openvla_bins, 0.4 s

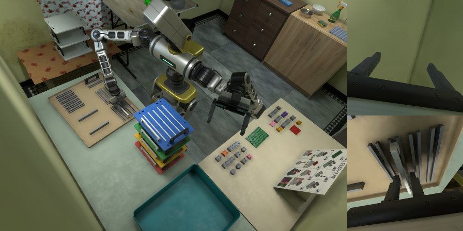R -354 -47 1498, 18 78 59, 71 -53 47, 24. L 183 34 763, -36 83 -43, 93 35 -10, 110. Base. Camera 1268, 12 -57 -81

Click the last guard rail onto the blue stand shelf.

128 128 128 128 128 128 0 128 128 128 128 128 128 255 128 128 128
